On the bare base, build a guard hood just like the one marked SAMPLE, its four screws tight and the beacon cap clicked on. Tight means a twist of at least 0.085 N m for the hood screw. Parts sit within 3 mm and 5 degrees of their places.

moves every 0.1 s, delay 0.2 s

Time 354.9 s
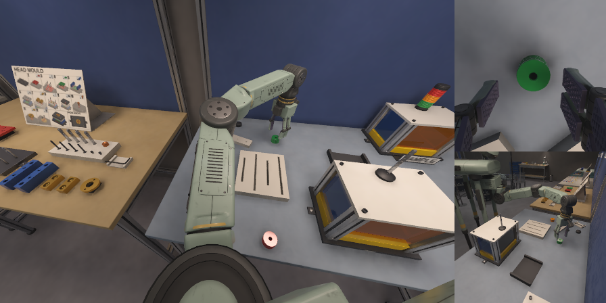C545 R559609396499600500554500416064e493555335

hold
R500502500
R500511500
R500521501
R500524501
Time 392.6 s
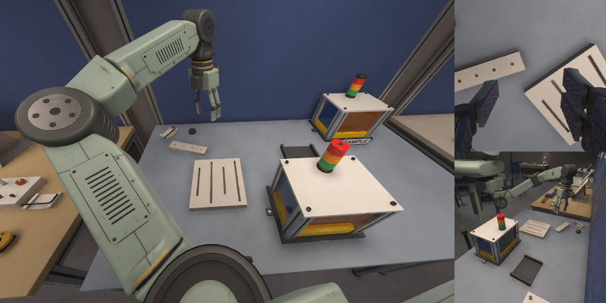C545 R479574379500600498585499448064e437536303

R468537540502482501500
R468536539501483500500
R469536539501483500500
R469535540502482501500
R472534538502483501500
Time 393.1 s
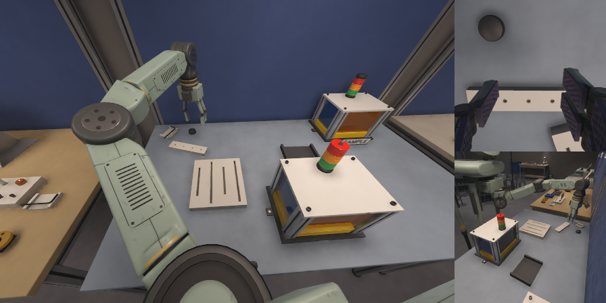C545 R463592397501600498597499475064e440547313

R479532528501487501500
R488528517501493501500
R494517508501497501500
hold
R499505502
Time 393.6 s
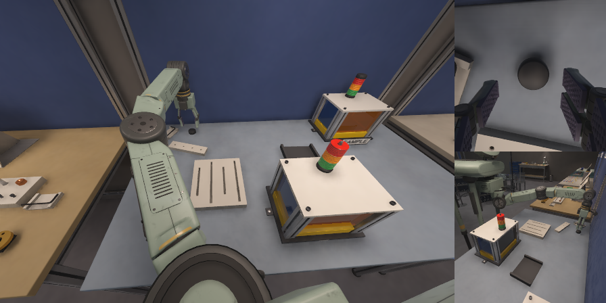C544 R451610414500600501600500501064e450559324

hold
hold
R505512499
R508521498494500499500
R508524498
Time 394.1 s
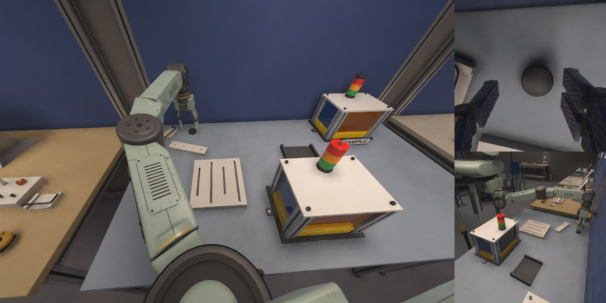C544 R450611414499600504600501501064e448559323

R504519498495500499500
R502513499
hold
R500502500497500499462
hold
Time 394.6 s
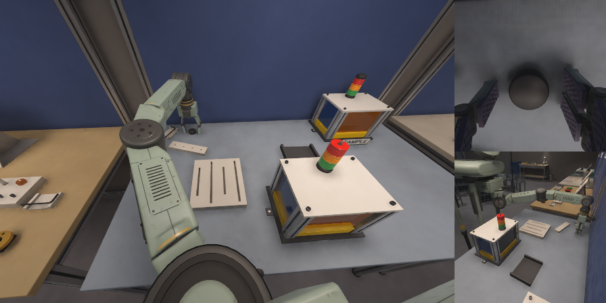C545 R453620414500600501600500501064e447563323

hold
hold
hold
hold
hold
